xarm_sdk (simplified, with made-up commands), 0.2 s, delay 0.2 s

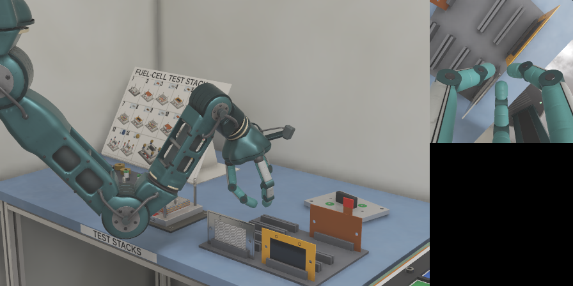R 547 -147 140, 25 -15 -96, -87 -48 -15, 19, tips 0 -19 153, 15 9 152, -15 9 153. Base. Camera -216 -1256 641, 49 83 -27, 86 -51 0
arm.set_servo_cartesian([547.4, -147.3, 140.0, -171.1, -14.5, -63.3])
arm.set_gripper_position(110)
arm.move_thumb(0.0, -18.6, 152.7)
arm.move_index(15.1, 8.7, 152.3)
arm.move_middle(-15.2, 8.8, 152.5)
base.move(0.0, 0.0, 0.0)

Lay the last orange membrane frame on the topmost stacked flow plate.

arm.set_servo_cartesian([559.2, -215.6, 121.5, -178.8, -6.5, -70.8])
arm.move_index(15.1, 9.3, 152.4)
arm.move_middle(-15.4, 9.0, 152.6)
base.move(0.1, 0.0, 0.0)
